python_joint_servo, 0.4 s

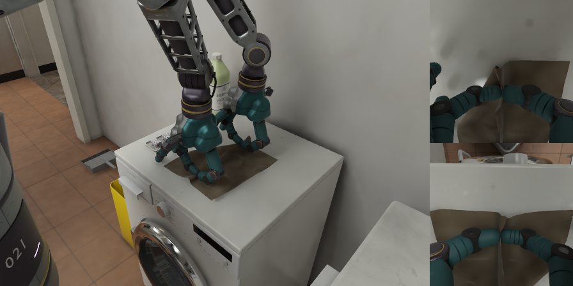R joints -40 81 9 79 -38 41 -59, 493 390 852, 0 0 -100, -72 70 0, 0, tips 0 -17 208, 37 157 212, 0 10 210, -37 158 212. L joints 30 50 2 90 -43 39 142, 637 529 878, -7 8 -99, 70 -70 -11, 0, tips 0 16 207, 37 -125 232, 0 -11 211, -37 -124 232. Torso joints 237. Camera 541 -377 1506, 0 83 -56, 100 0 0
right.servo_j([-0.701, 1.417, 0.164, 1.385, -0.670, 0.708, -1.031])
right.gripper.move(0.000)
right.move_thumb(0.000, -0.017, 0.208)
right.move_index(0.037, 0.157, 0.212)
right.move_middle(0.000, 0.010, 0.210)
right.move_ring(-0.037, 0.158, 0.212)
left.servo_j([0.515, 0.875, 0.040, 1.575, -0.754, 0.682, 2.471])
left.gripper.move(0.000)
left.move_thumb(0.000, 0.016, 0.207)
left.move_index(0.037, -0.125, 0.232)
left.move_middle(0.000, -0.011, 0.211)
left.move_ring(-0.037, -0.124, 0.232)
torso.move(0.237)

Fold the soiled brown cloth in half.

right.servo_j([-0.703, 1.420, 0.161, 1.384, -0.671, 0.709, -1.030])
right.move_thumb(0.000, -0.012, 0.205)
right.move_index(0.037, 0.144, 0.222)
right.move_middle(0.000, 0.003, 0.206)
right.move_ring(-0.037, 0.145, 0.222)
left.move_thumb(0.000, 0.012, 0.205)
left.move_index(0.037, -0.124, 0.232)
left.move_middle(0.000, -0.003, 0.207)
left.move_ring(-0.037, -0.124, 0.233)
